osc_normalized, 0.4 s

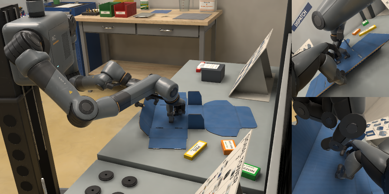R 578 33 798, 1 1 -100, 35 93 1, 16, tips 16 24 104, 26 69 106, 6 44 73, -13 40 65. L 466 27 873, 33 -5 -94, -93 13 -34, 32, tips 16 -15 110, 27 -83 115, 6 -44 75, -13 -40 66. Base. Camera 619 -1231 1477, -12 91 -41, 99 11 -5

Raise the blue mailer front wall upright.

[0.003, 0.002, 0.000, 0.000, 0.000, 0.000, 0.57, 0.000, 0.000, 0.000, 0.000, 0.000, 0.000, 0.000, 0.000, 0.000, 0.000, 0.000, 0.000, -0.151, 0.093, 0.009, 0.000, 0.000, 0.000, 0.24, 0.006, 0.051, 0.023, 0.000, 0.000, 0.000, 0.000, 0.000, 0.000, 0.000, 0.000, 0.000, 0.001, 0.000, -0.001]
